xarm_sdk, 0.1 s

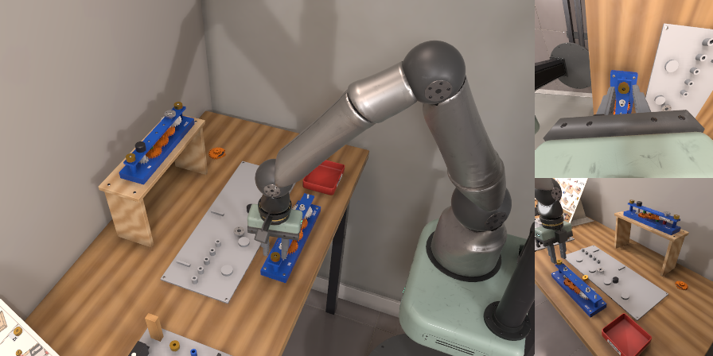R 430 175 79, 0 -1 -100, 98 19 0, 31. Camera 122 903 1025, 30 -67 -67, -92 -39 -2
arm.set_servo_cartesian([430.4, 174.8, 79.0, -180.0, 0.3, 100.9])
arm.set_gripper_position(236)

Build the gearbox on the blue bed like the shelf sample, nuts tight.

arm.set_servo_cartesian([430.4, 174.8, 79.0, -180.0, 0.3, 126.9])
